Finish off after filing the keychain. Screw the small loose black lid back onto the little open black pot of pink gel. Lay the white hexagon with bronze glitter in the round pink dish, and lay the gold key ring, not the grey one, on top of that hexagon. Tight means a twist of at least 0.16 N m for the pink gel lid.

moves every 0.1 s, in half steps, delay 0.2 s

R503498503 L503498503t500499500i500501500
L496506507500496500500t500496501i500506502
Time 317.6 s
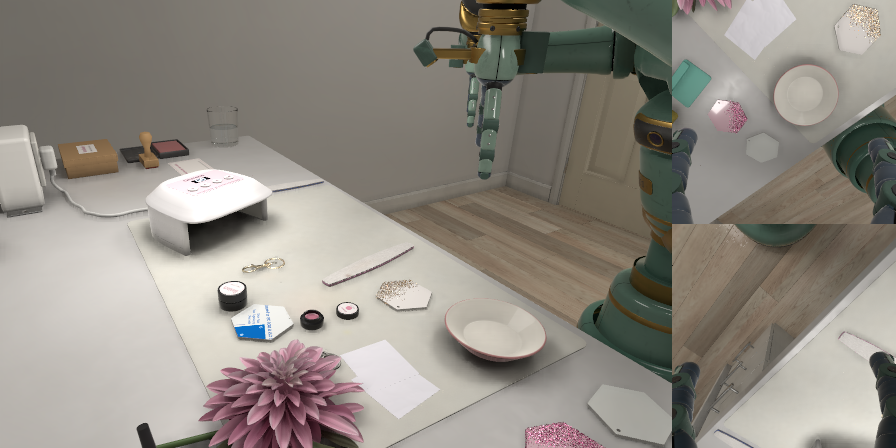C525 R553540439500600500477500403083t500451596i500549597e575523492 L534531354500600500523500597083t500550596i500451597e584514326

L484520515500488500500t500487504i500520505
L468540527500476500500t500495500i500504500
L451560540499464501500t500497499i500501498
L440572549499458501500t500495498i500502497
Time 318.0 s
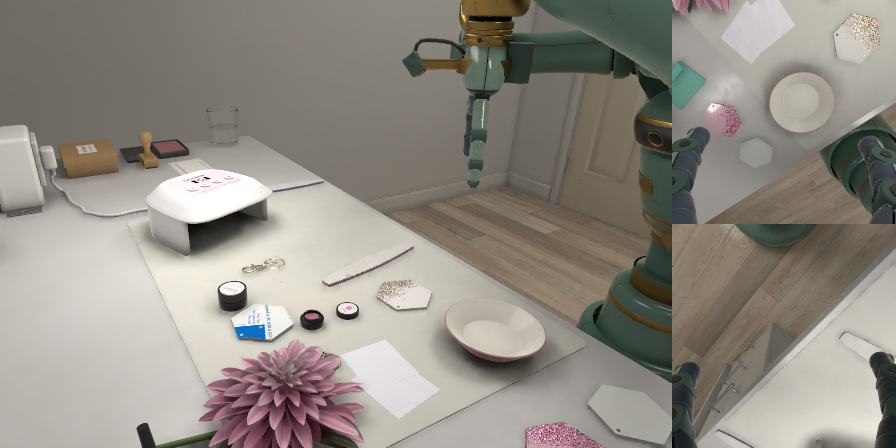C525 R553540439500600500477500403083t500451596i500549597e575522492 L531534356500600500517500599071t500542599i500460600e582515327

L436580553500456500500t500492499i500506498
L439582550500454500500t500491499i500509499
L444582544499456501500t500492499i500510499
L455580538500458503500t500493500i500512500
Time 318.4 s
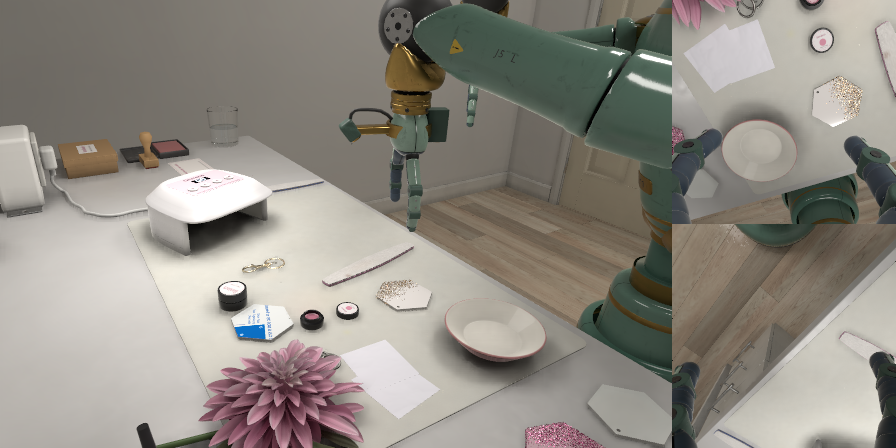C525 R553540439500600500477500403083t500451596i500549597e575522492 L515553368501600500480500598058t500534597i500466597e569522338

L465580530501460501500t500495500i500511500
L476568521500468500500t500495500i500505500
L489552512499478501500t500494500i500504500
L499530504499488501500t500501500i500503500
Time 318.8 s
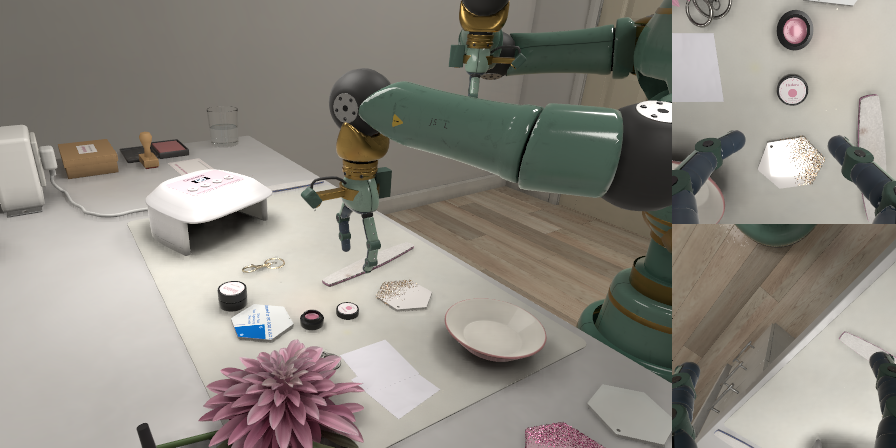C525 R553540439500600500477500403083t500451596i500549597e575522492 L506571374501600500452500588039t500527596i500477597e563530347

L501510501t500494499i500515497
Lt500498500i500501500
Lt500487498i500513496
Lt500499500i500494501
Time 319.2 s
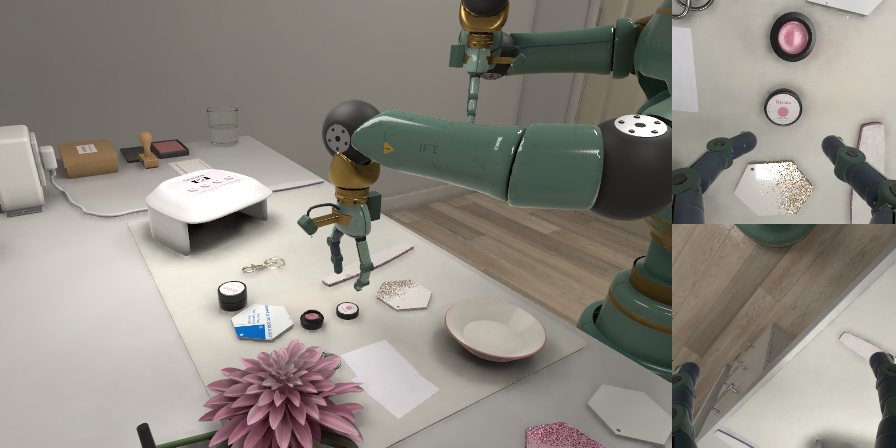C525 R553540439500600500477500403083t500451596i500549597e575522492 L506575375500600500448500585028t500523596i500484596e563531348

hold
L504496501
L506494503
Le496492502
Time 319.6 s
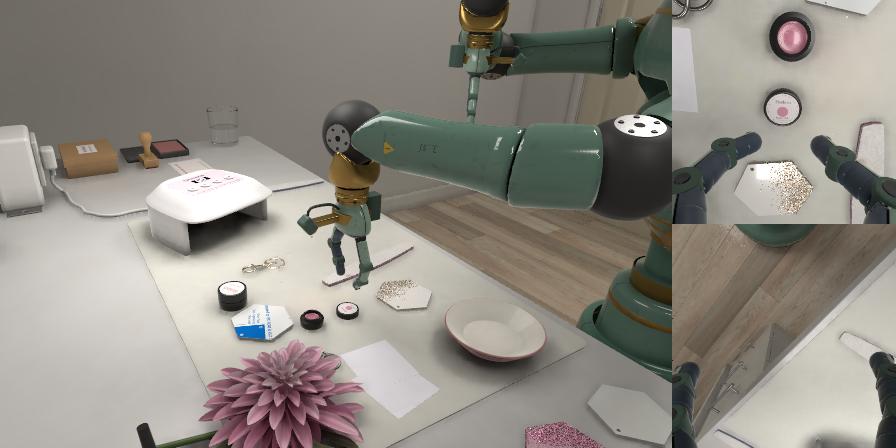C525 R553540439500600500477500403083t500450596i500549597e575522492 L506575375500600500448500585028t500520596i500481596e563531348

hold
L503496500500498500500
hold
L501500501
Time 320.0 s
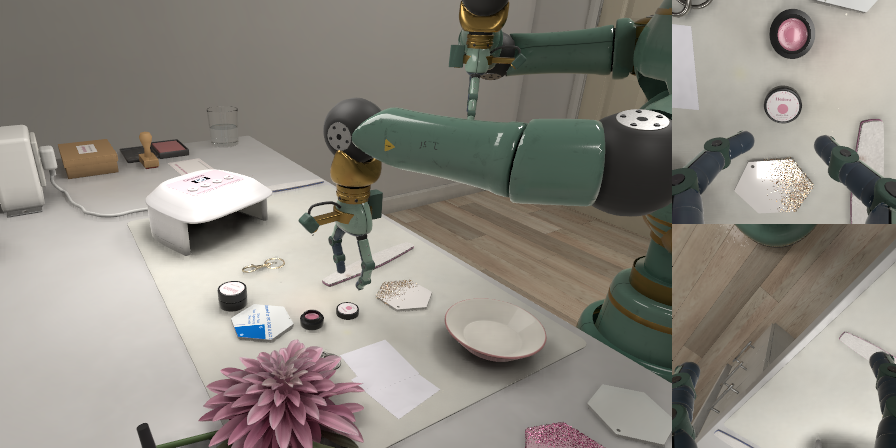C525 R553540439500600500477500403083t500451596i500549597e575523492 L506575375500600500448500585030t500521596i500480597e563530347

L501514501
L503526500
L501530499
L501532499
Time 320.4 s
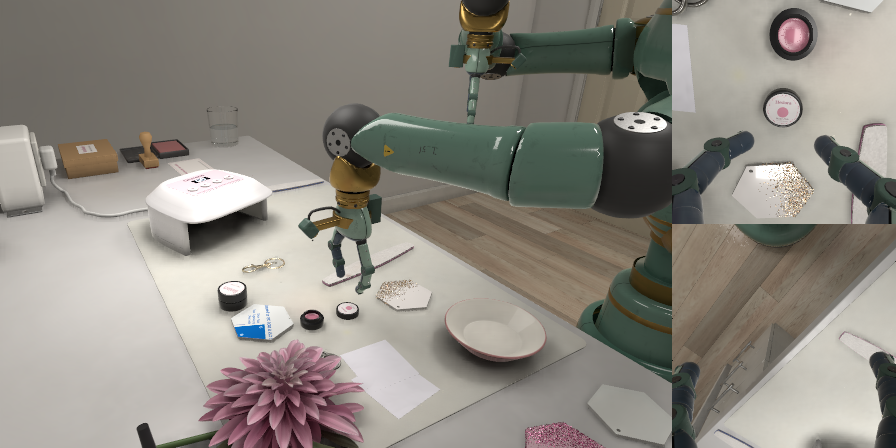C525 R553540439500600500477500403083t500451596i500549597e575523492 L506578375500600500447500585030t500521596i500480597e563532348

L501528501
L503520503
L504510501
hold
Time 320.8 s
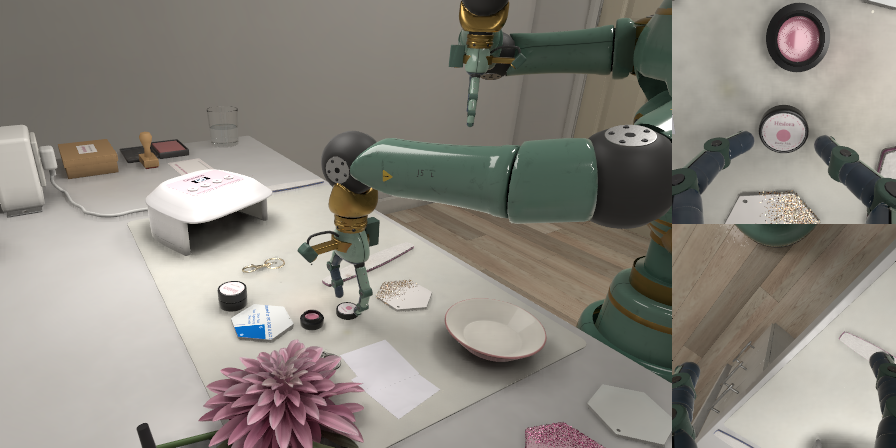C525 R553540439500600500477500403083t500451596i500549597e575523492 L506584375500600500447500585030t500521596i500480597e563534349

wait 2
L501498501
L500500500t500496500i500505500
hold
Lt500496500
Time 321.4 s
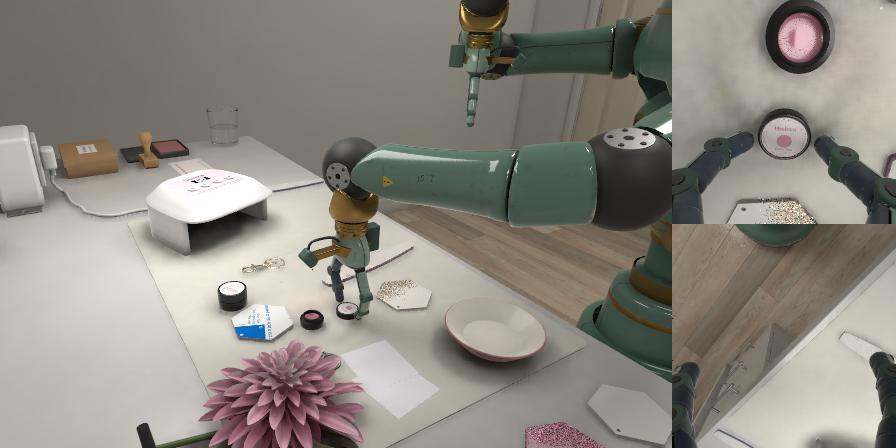C525 R553540439500600500477500403083t500451596i500549597e575523492 L506585375500600500447500585030t500521596i500480597e563534349

Lt500499500i500502500
Lt500490497i500515495
Lt500481492i500528486
Lt500476488i500533479
Lt500481491i500528484
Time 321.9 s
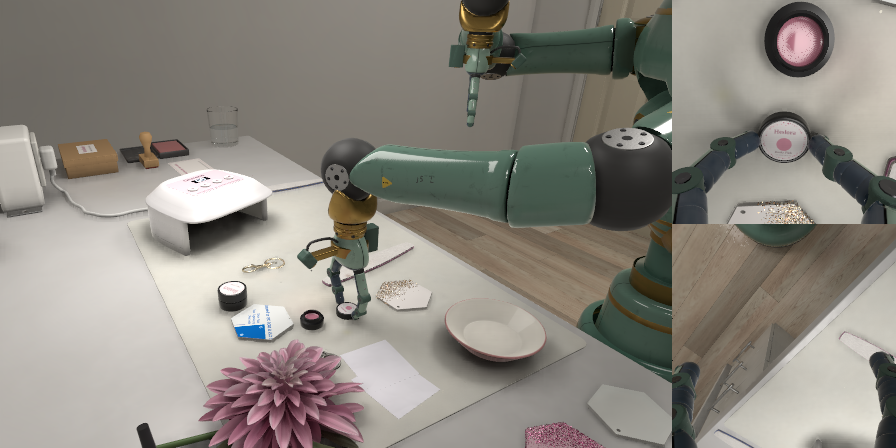C525 R553540439500600500477500403083t500451596i500549597e575522492 L506585375500600500447500585020t500515595i500485596e563534349

Lt500482491i500526484
Lt500481490i500528483
Lt500480490i500529482
Lt500480489i500529481
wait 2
L501480501
L500458500500496500500
L489446498501476501500
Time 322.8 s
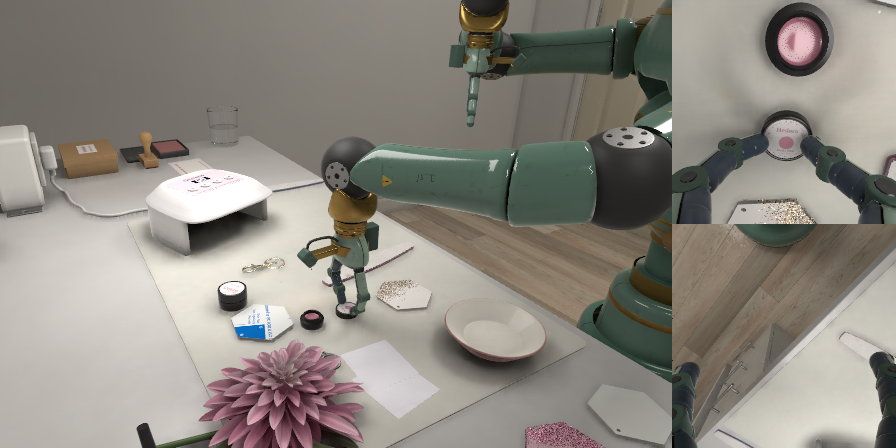C525 R553540439500600500477500403083t500451596i500549597e575523491 L506584375500600500447500585016t500514595i500487595e563534349

L474446496501456501500
L468464493500448500500
L473486494499452499500
L486496498499472501500
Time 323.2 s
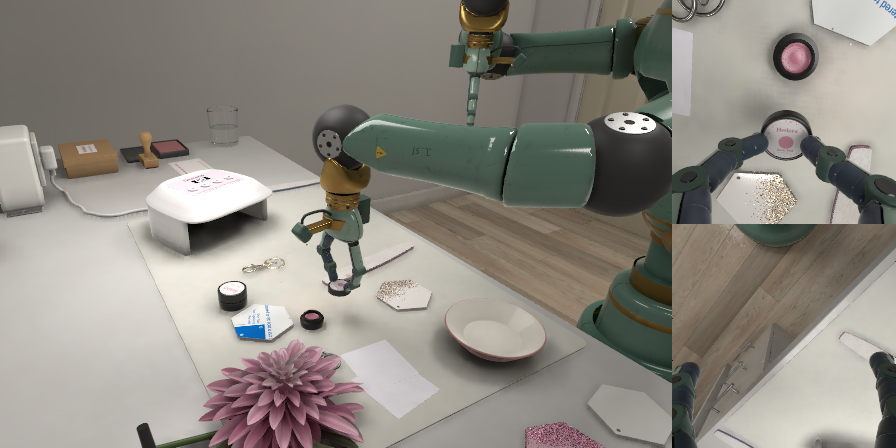C525 R553540439500600500477500403083t500451596i500549597e575522492 L502575374500600501433499574016t500514595i500487596e561531350

L497498500
hold
L503498503500500500500
hold
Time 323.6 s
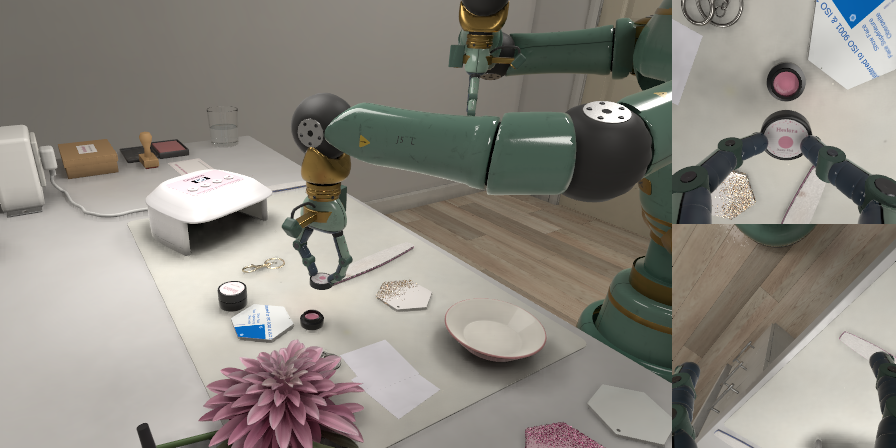C525 R553540439500600500477500403083t500451596i500549597e575522491 L498573373499600500418500557016t500514595i500487596e559530354

L503500500500498500500
L497512489500488500500
L490524481500480500500
L491528484500482500500
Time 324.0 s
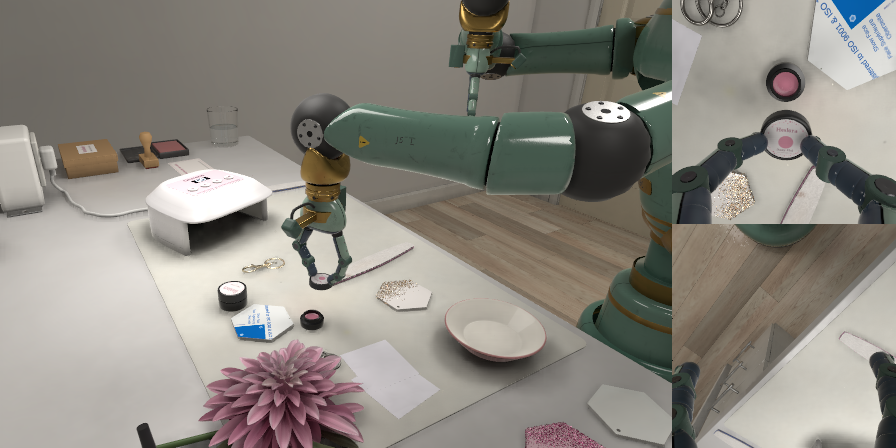C525 R553540439500600500477500403083t500451596i500549597e575522491 L497574372500600500417500556016t500514595i500487596e559530355

L495526490500490500500
L501520496500496500500
L503516500499498501500
L504508501
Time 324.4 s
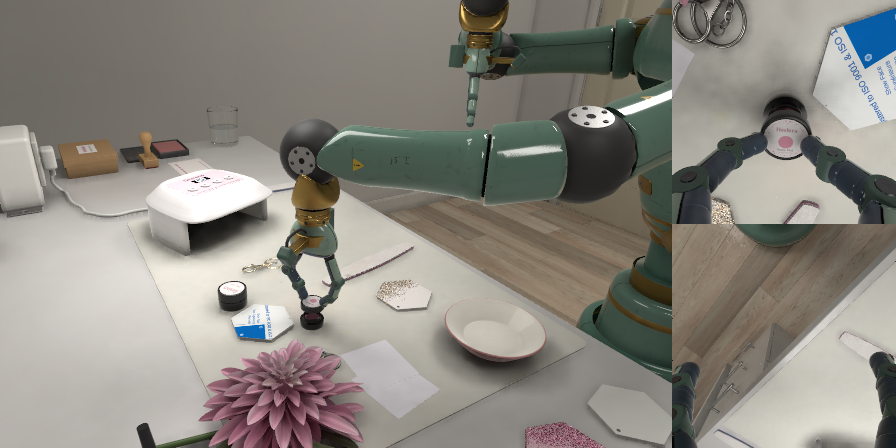C525 R553540439500600500477500403083t500451596i500549597e575523492 L495580369500600500411500546016t500514595i500487596e558532358

hold
hold
L504502501500524500500t500475484i500535472
L504504501500570500500t500474483i500536470
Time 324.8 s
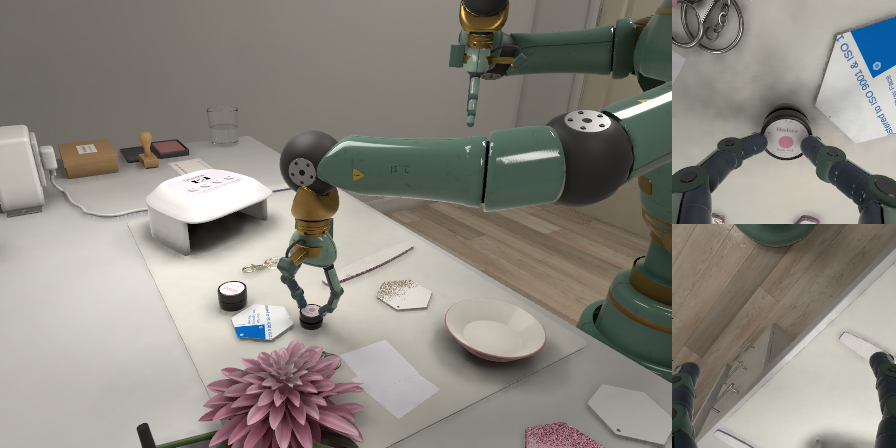C525 R553540439500600500477500403083t500451596i500549597e575522491 L495582369500600500411500546016t500514595i500487596e558533358

L504504501500600500500
L504504501500608500500i500536469
L506506503500610500500
L506506503500610500500
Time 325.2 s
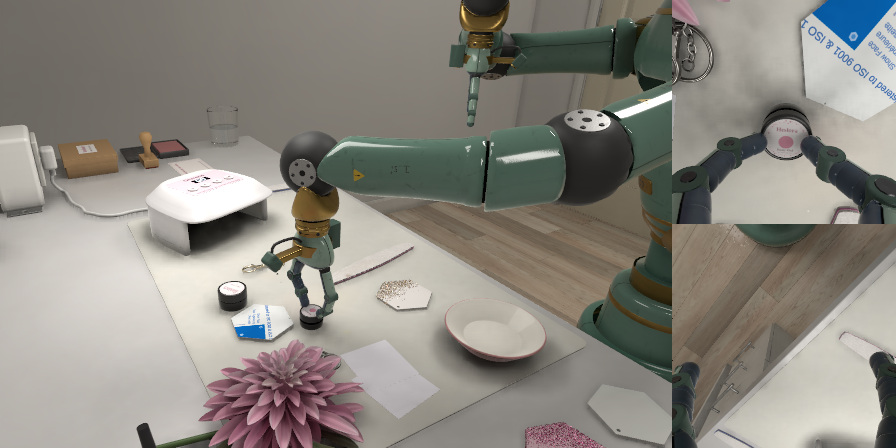C525 R553540439500600500477500403083t500451596i500549597e575523491 L495582369500600500448500585016t500514595i500486596e558533358

L506506503499610499500
L506506503499612499500
L506506503501612499500
L506504503501610499500
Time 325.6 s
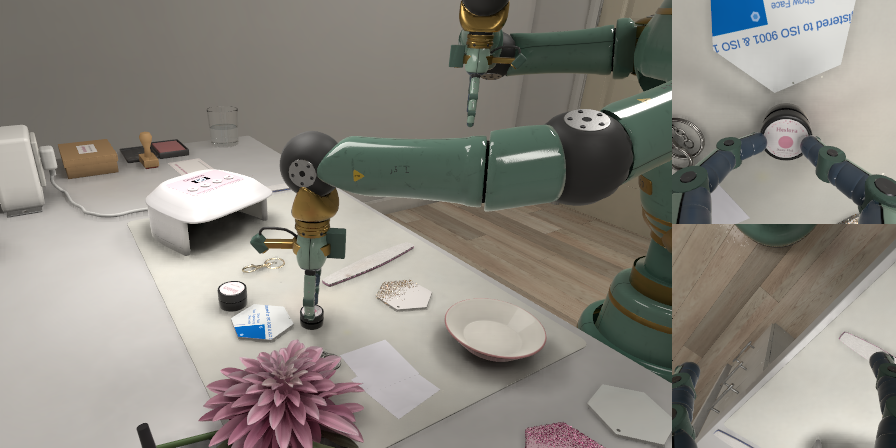C525 R553540439500600500477500403083t500451596i500549597e575523491 L495582369499600500527501596017t500514595i500486596e557532358

L506506503500610500500
L507506501500612500500
L507506501499612499500
L507506501499610499500
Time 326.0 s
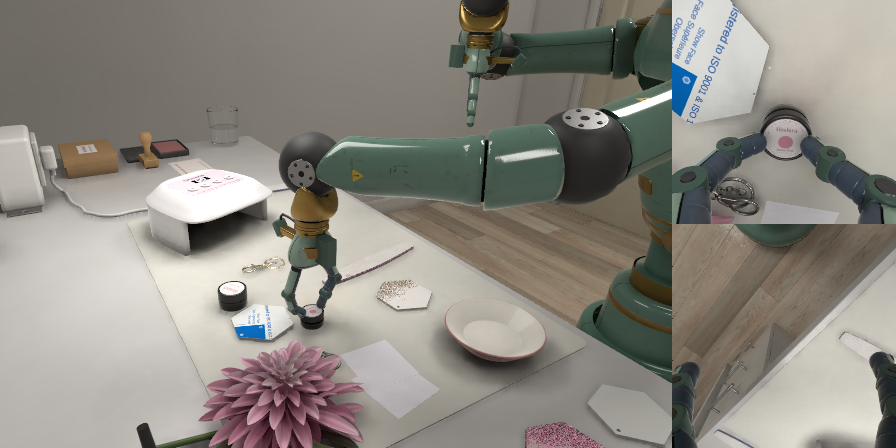C525 R553540439500600500477500403083t500451596i500549597e575523491 L495582369499600500584501554017t500514595i500486596e557532358

L507506501499610499500
L506506500499610499500
L506506500500610497500
L506506500500612497500
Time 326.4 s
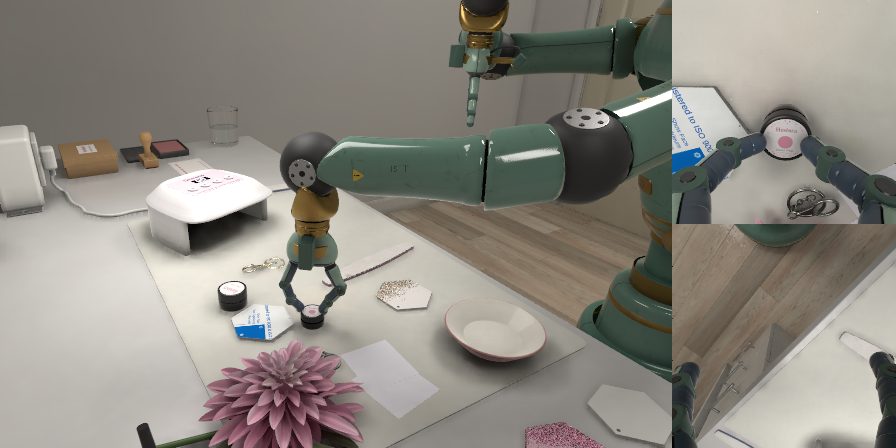C525 R553540439500600500477500403083t500451596i500549597e575523491 L495582369499600500596501473017t500513595i500486596e558532358

L507506498499612499500
L507508498500610500500
L507508498499610499500
L504508498499610499500
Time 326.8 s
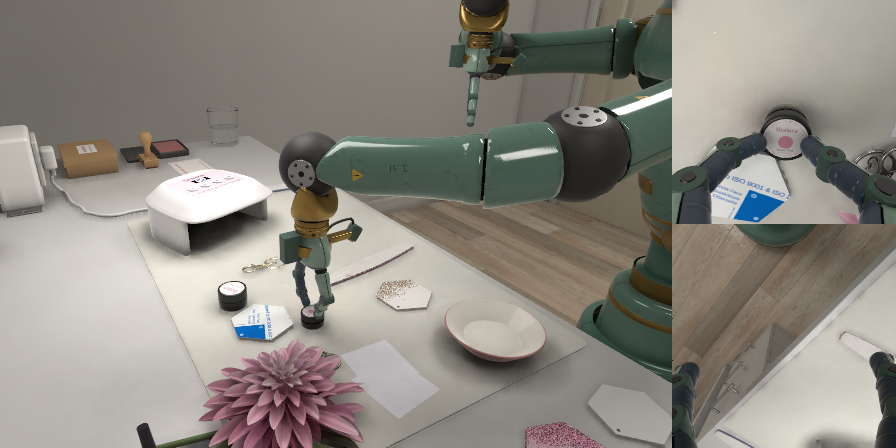C525 R553540439500600500477500403083t500451596i500549597e575523491 L495582369499600500535500406017t500514595i500486596e557532358

L504508498499610499500
L504508498499610501500
L504508498499610501500
L504506498499612499500
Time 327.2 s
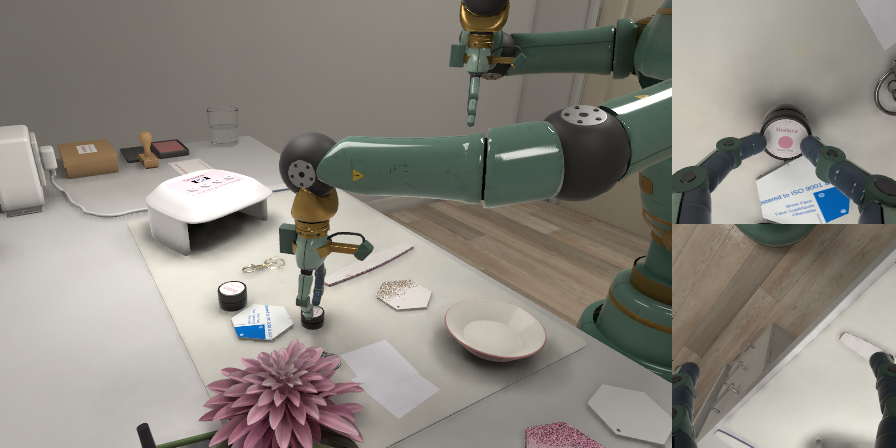C525 R553540439500600500477500403083t500451596i500549597e575523491 L495582370500600500455500411017t500514595i500486596e557532359

L504508498499612499500
L504508498499610501500
L504506498499586501500
L504506498500542500500
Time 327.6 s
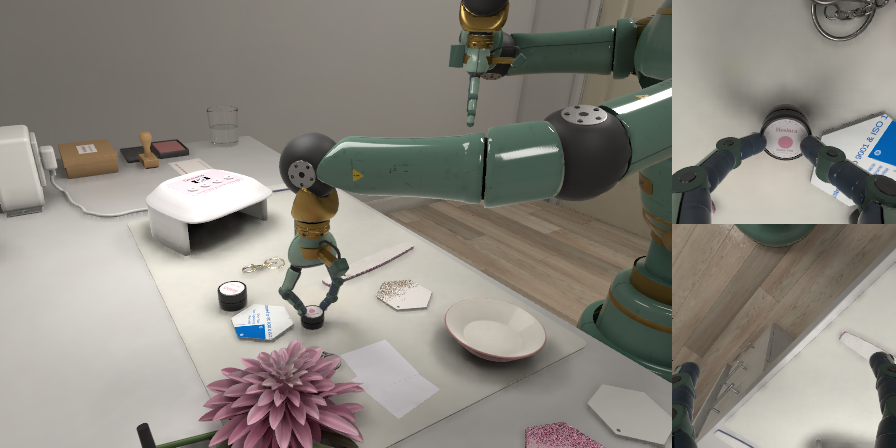C525 R553540439500600500477500403083t500451596i500549597e575523491 L495582369500600500404500474017t500514595i500486596e557532358

hold
L503506500
hold
hold
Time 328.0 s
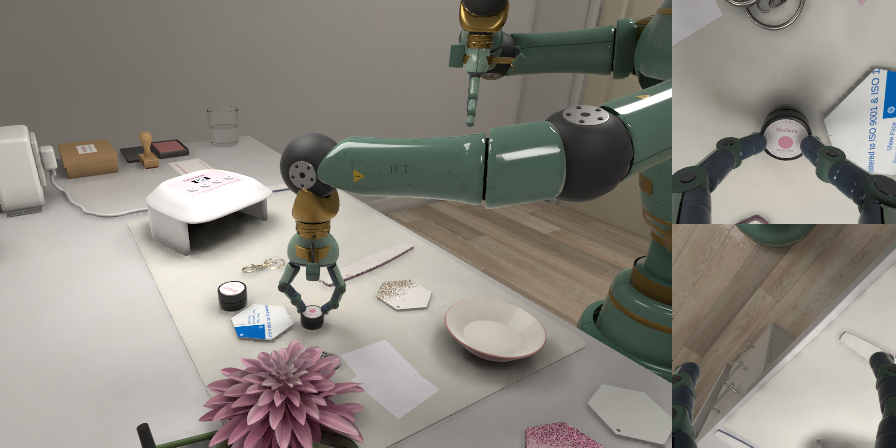C525 R553540439500600500477500403083t500451596i500549597e575523491 L495582369500600501400500502017t500514595i500486596e557532358

L503494500t500475485i500535473
L503492500500494500500t500476486i500534475
R503498500 L503494500499454501500t500477487i500533476
L506496500499412501500t500478488i500533477
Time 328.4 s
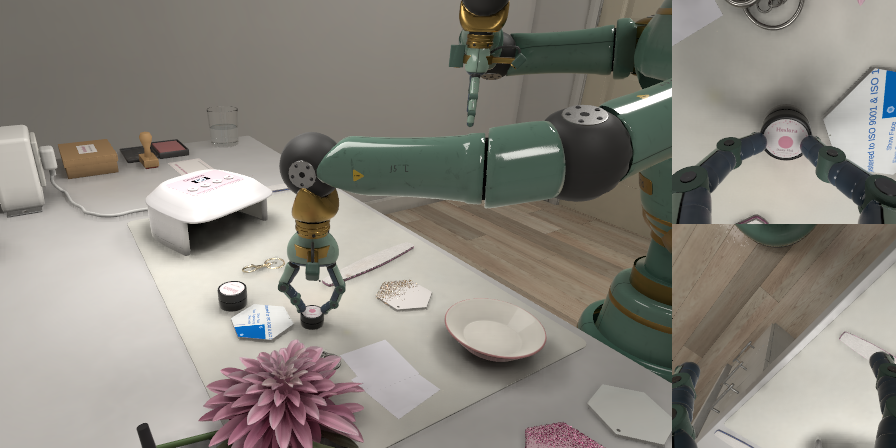C525 R552540439500600500477500403083t500451596i500549597e575523491 L495582369500600500400500501016t500513595i500486596e557532358

L507496501500394500500i500532477
L506496503500392500500t500479488i500532478
L503498503500392500500
L503500503500398500500
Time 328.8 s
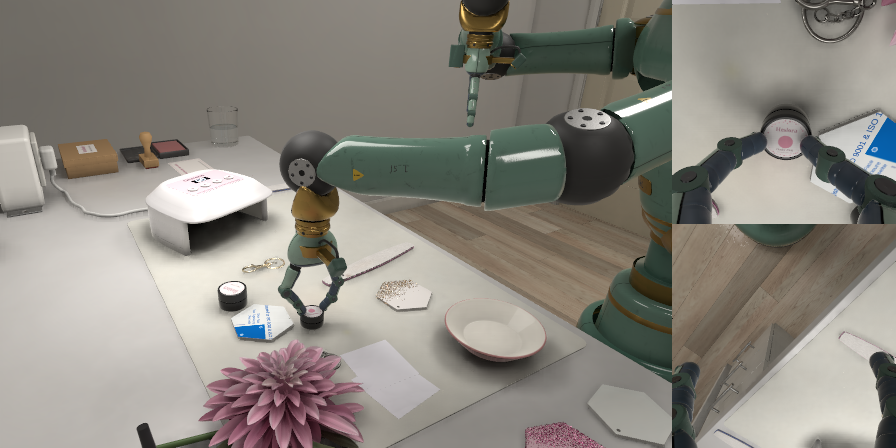C525 R553540439500600500477500403083t500451596i500549597e575522491 L495582369500600500420500440016t500514595i500486596e558533358

L504508501500436500500
L504514501500478500500t500479489i500531479
L504514501
hold
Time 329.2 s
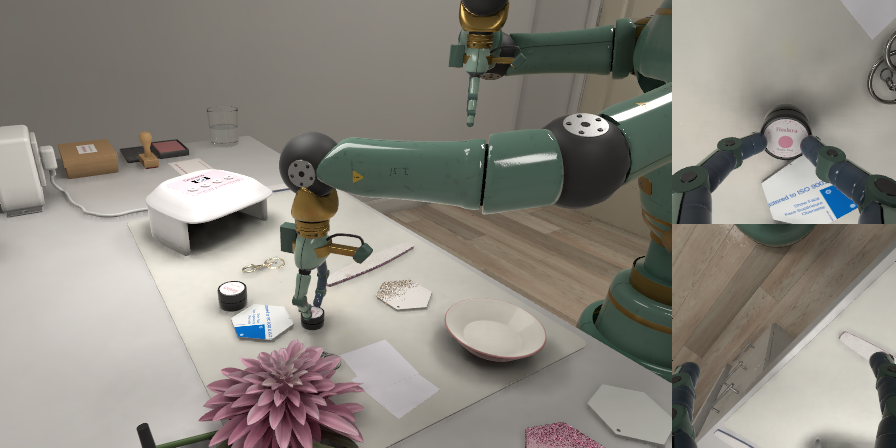C525 R553539439500600500477500403083t500450596i500549597e575522491 L495582369500600500467500406016t500514595i500486596e558534359

hold
L504518501t500476486i500533475
L504524501t500474483i500535471
L504526498t500473483i500536471
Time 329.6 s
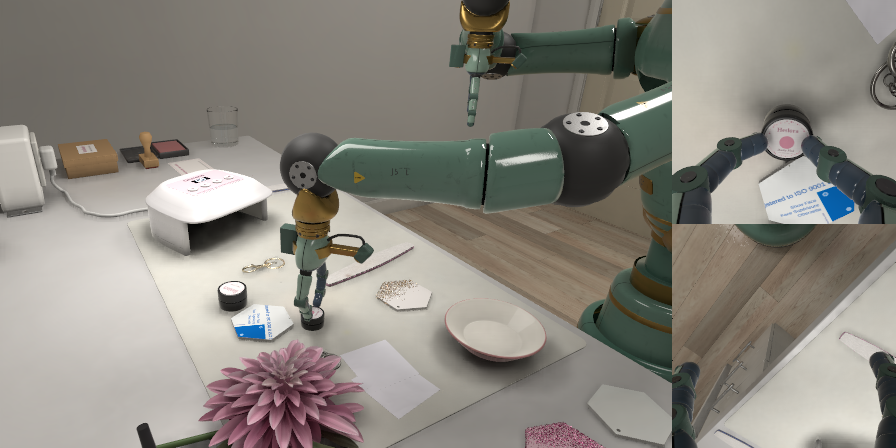C525 R553540439500600500477500403083t500451596i500549597e575523491 L495582369500600500467500405017t500514595i500487596e557534359

L504528498500504500500
L504528498501526499500
L504528498500548497500
L504528498499558499500
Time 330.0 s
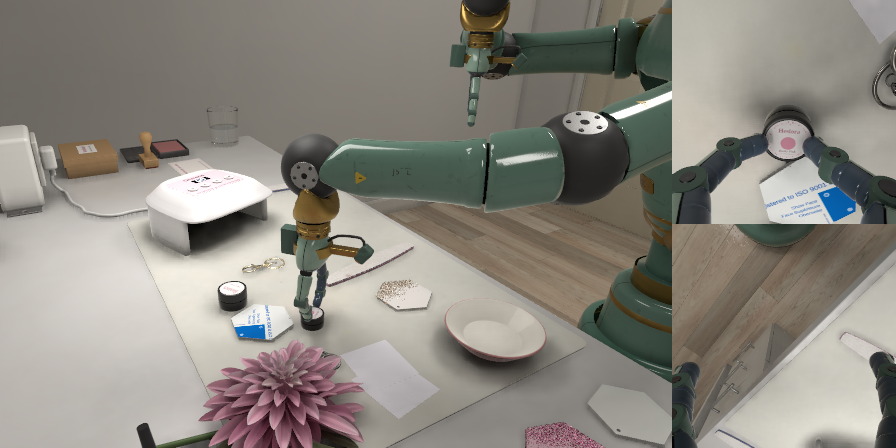C525 R553540439500600500477500403083t500451596i500549597e575523491 L495583369499600500464500407017t500515594i500487595e557534360

L504528498499560499500
L503528500500560497500
L503528500500560497500
L503528500501562499500e500502503
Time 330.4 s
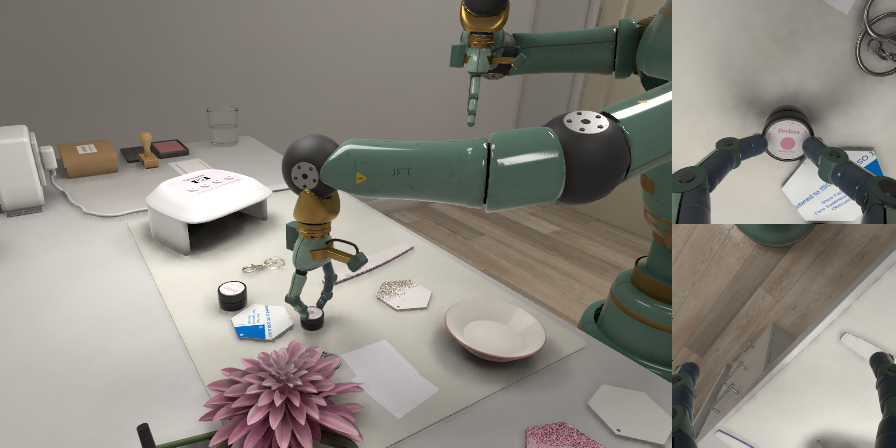C525 R553540439500600500477500403083t500450596i500549597e575523491 L495583369499600500434499425017t500515594i500487595e557534360

L503528500500562500500
L503528500499562499500
L504528501500562497500
L506526500500562497500
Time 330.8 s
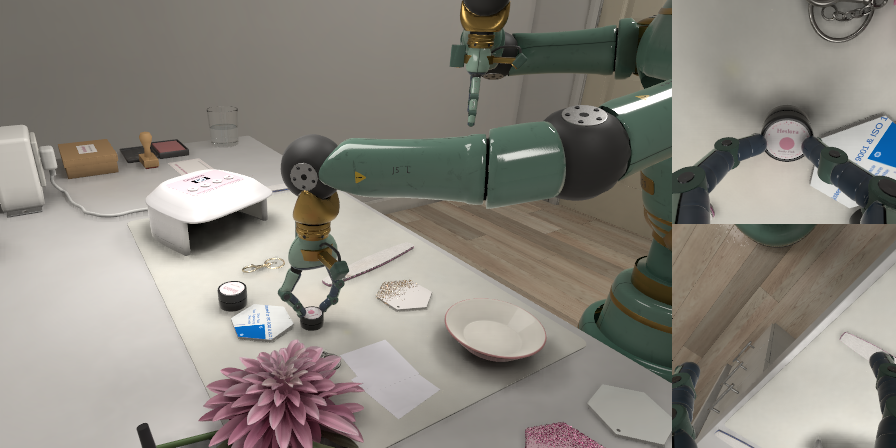C525 R553540439500600500477500403083t500451596i500549597e575523491 L495583369499600500408499460017t500514594i500486595e557532360

L506526500500560500500
L506528500500540500500
hold
hold
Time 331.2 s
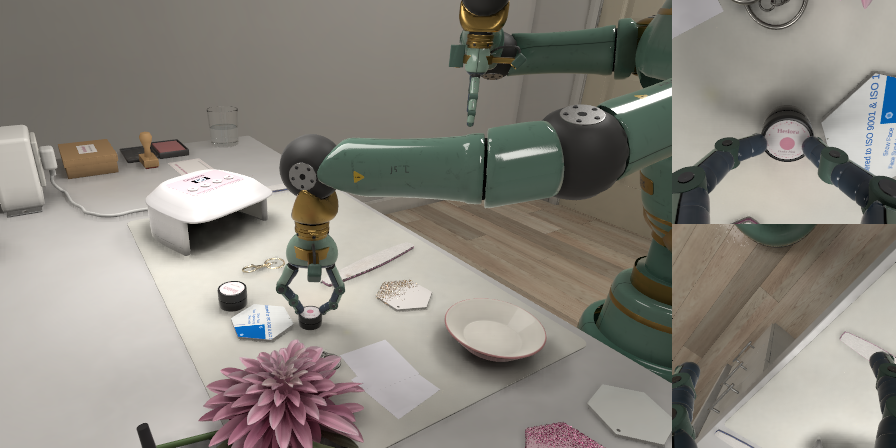C525 R553540439500600500477500403083t500451596i500549597e575523491 L495583369499600500400499505017t500514594i500487594e557532359

hold
hold
L506514500498504496500t500474485i500535474
L506502500497502495500t500475486i500534476
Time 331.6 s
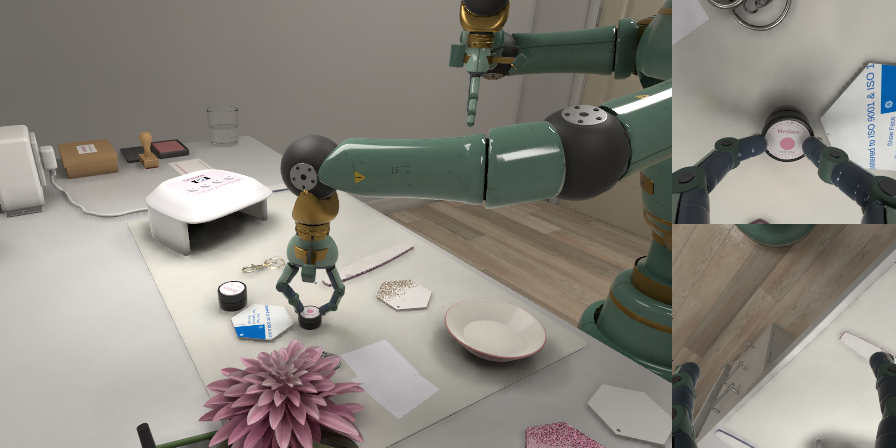C525 R553540439500600500477500403083t500451596i500549597e575523491 L495583369499600500400499508017t500514594i500487594e557532359

L506500500t500481492i500527485
Lt500495499i500509497
Lt500506502i500494501
Lt500508502i500491502
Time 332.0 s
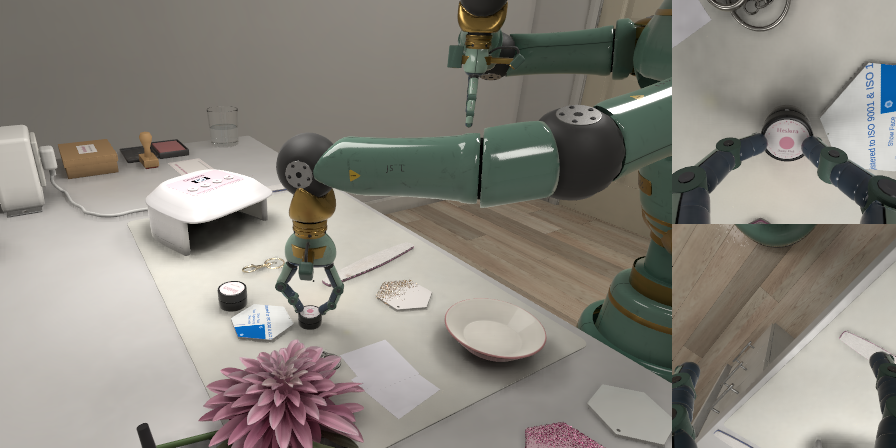C525 R552540439500600500476500403083t500451596i500549597e575523491 L495583369501600499400501508017t500514594i500487595e557532360

Lt500509502i500489502
Lt500509502
Li500498500
L506500500t500504501
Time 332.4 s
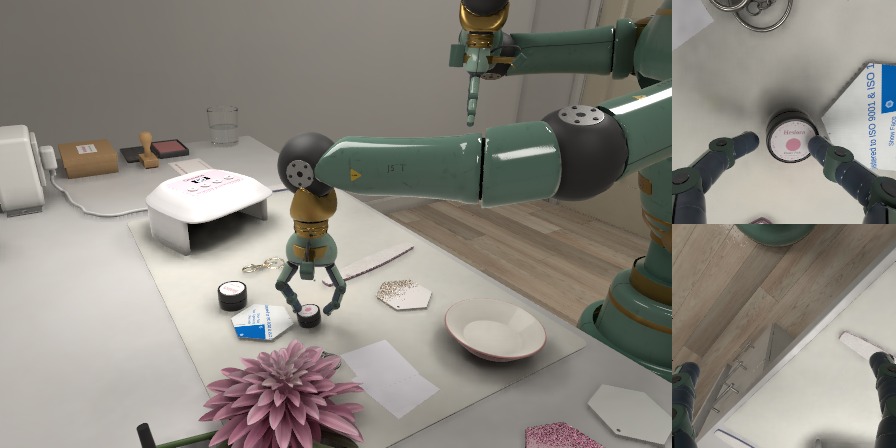C525 R553539439500600500477500403083t500450596i500549597e575522491 L495583369501600499400501508031t500521596i500479597e557532359

L506484500t500501500
L509464502501500499500t500505500i500496500
L522450512500488500500t500502500
L545448522500470500500t500504500i500493500
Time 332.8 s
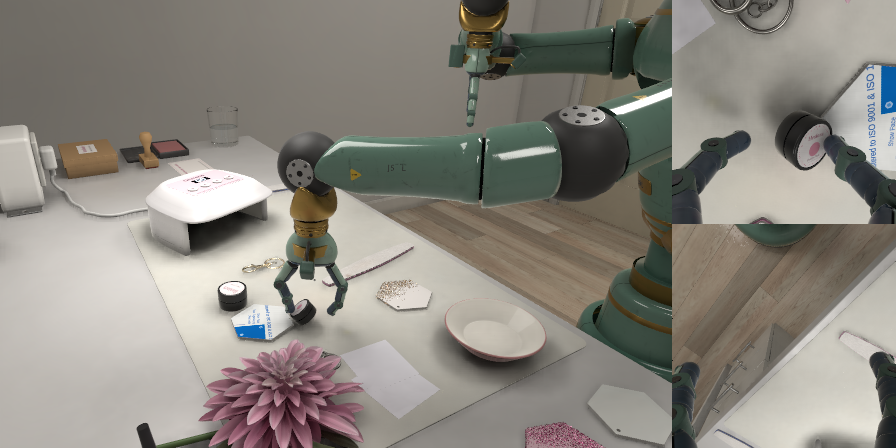C525 R553540439500600500477500403083t500450596i500549597e575523491 L495580369501600499400501508037t500526597i500478597e557531358

L574466531500450500500t500509500i500488500
L596486540500436500500t500504500i500493500
L600496544500432500500t500513499i500484499e538504451
L592498542499436499500t500507500i500494500
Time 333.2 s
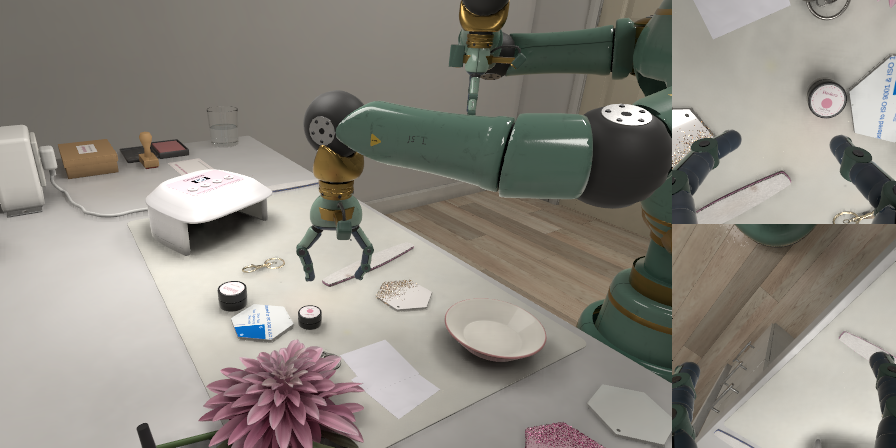C525 R553539439500600500477500403083t500450596i500549597e575523491 L507572374501600500402501480053t500533597i500469597e565531345

L571500531499450499500t500512500i500485500
L548500521500468500500t500509500
L525498511500484500500
Lt500503499
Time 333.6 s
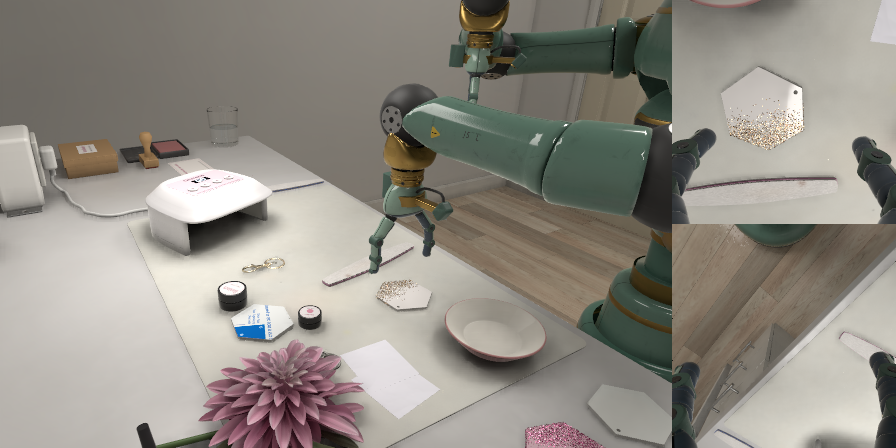C525 R553540439500600500477500403083t500450596i500549597e575522491 L523572381501600499417501444073t500543597i500458597e570531339

hold
hold
hold
hold
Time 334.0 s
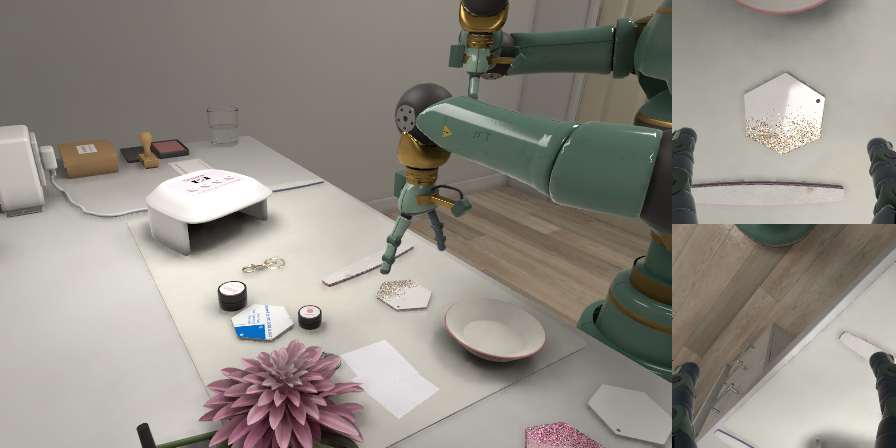C525 R553540439500600500477500403083t500450596i500549597e575522491 L526572383501600499421501438083t500549596i500450597e570531338

L501500501
hold
hold
hold
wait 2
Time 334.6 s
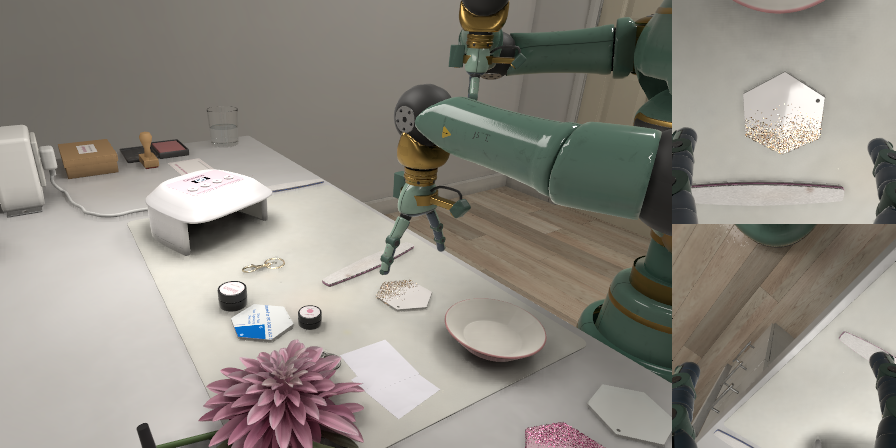C525 R553540439500600500477500403083t500450596i500549597e575522491 L526572383502600499421501438083t500549596i500450597e570531339

hold
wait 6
L499518507t500494500i500505499
L495540512501498501500
L496546510i500504499
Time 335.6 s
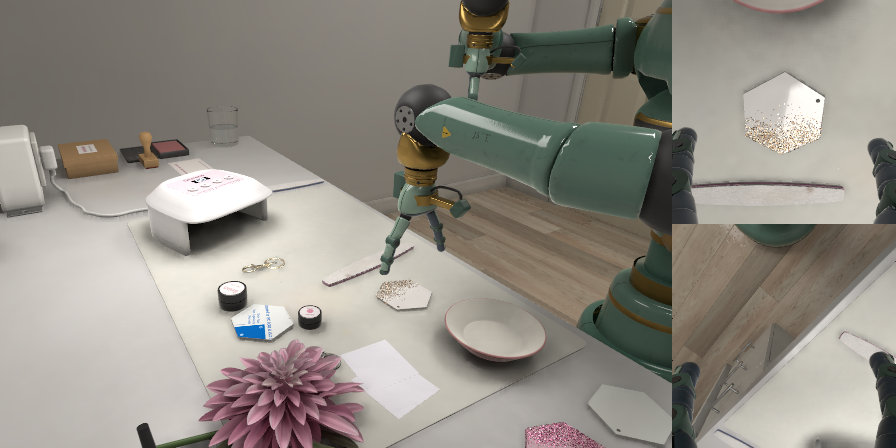C525 R553540439500600500477500403083t500450596i500549597e575522491 L526572383501600499421501438083t500549596i500450597e570531339

L499544507t500496499i500504499
L500536503t500498501i500504501
L501528501t500493502i500513502
L503514503t500500501i500503501
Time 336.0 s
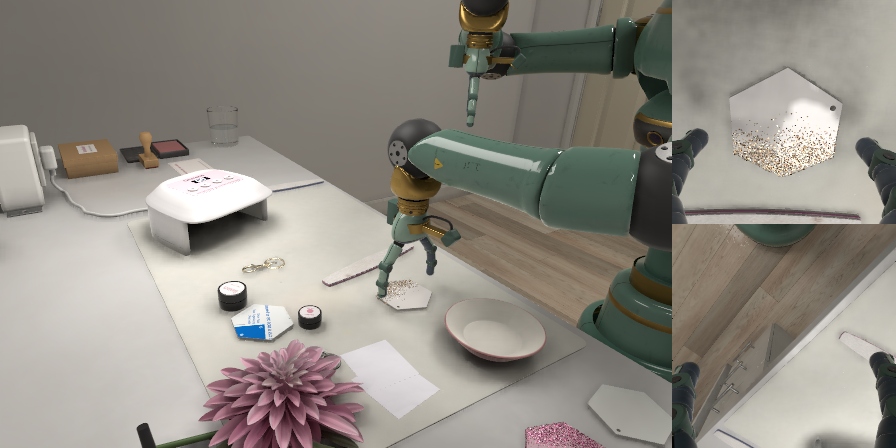C525 R553540439500600500477500403083t500450596i500549597e575522491 L525584384501600500422501438073t500542596i500458597e570536341

Lt500495501i500510501
L501500501t500489500i500517499
Lt500485500i500521498
Lt500490500i500515499
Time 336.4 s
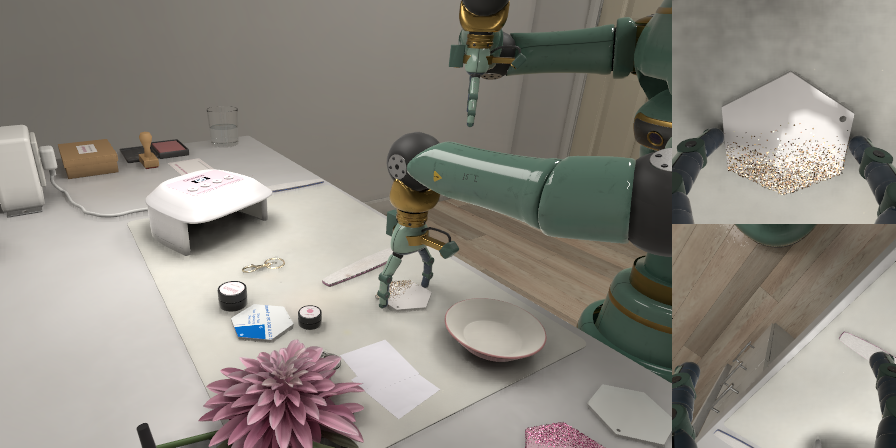C525 R553540439500600500477500403083t500450596i500549597e575522491 L525586385501600500422501438062t500538598i500465598e570537341

L501508501t500497500i500505499
L500516503t500501500i500500499
L500518503t500501500i500498500
L500518503t500499500i500501501
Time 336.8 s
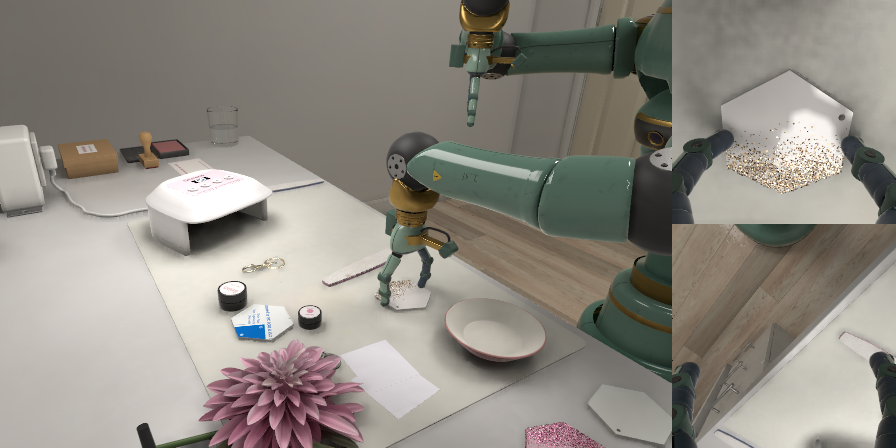C525 R553539439500600500477500403083t500450596i500549597e575522491 L524586385501600500422501438056t500536597i500469596e570537341

L501520501t500495501i500507501
L501522501500500500500t500494501i500509501
Lt500491499i500512499
Lt500489499i500514499
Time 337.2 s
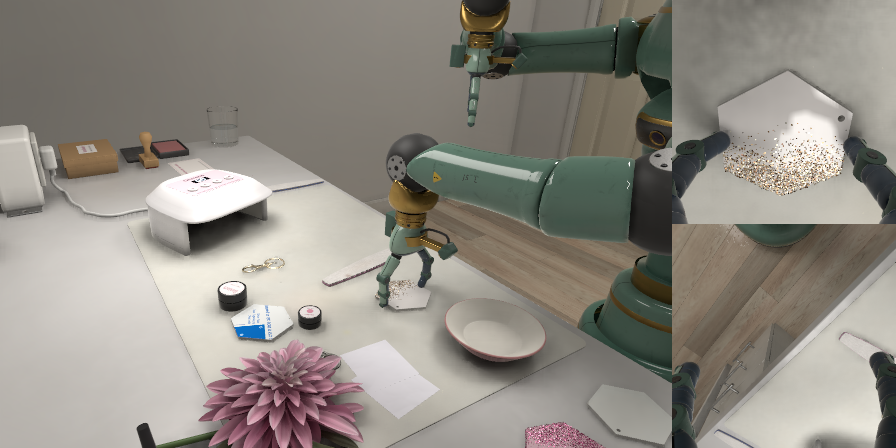C525 R553540439500600500477500403083t500451596i500549597e575522491 L524586385500600500422500437058t500536596i500468595e570537342

Lt500488499i500515498
L503520503t500487498i500517497
hold
hold
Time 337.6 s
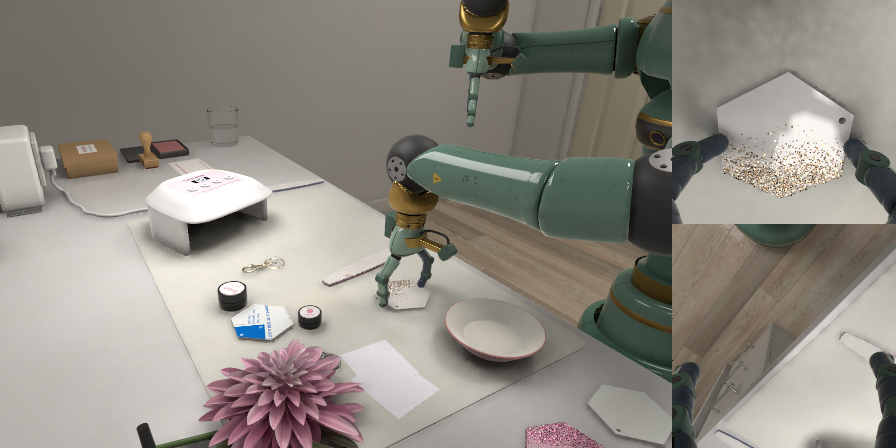C525 R553540439500600500477500403083t500450596i500549597e575523491 L524586385500600500422500437058t500536595i500468593e570537342

hold
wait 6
L503514503
hold
hold
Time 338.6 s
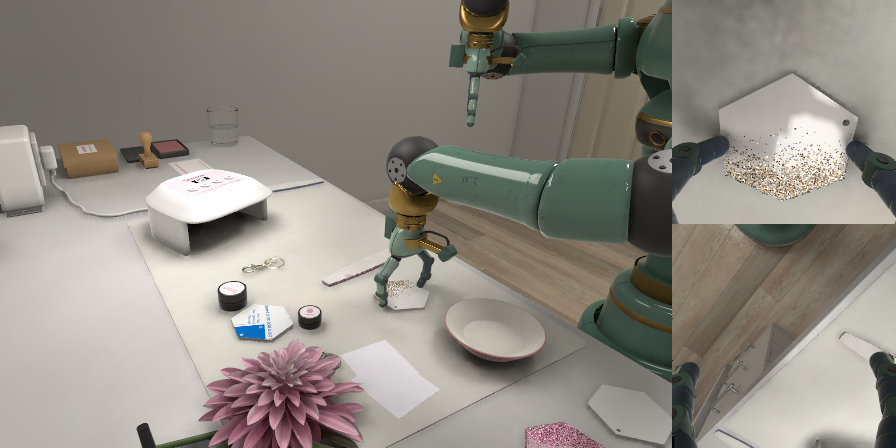C525 R553540439500600500477500403083t500450596i500549597e575522491 L524587385500600500422500437057t500536593i500469592e570537342

hold
hold
L503512503
L503510503
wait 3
L503506503
L503500503t500489500i500512499
L503494503t500496500i500504500
L503490503t500502501i500499501
L504488501t500505503i500497503
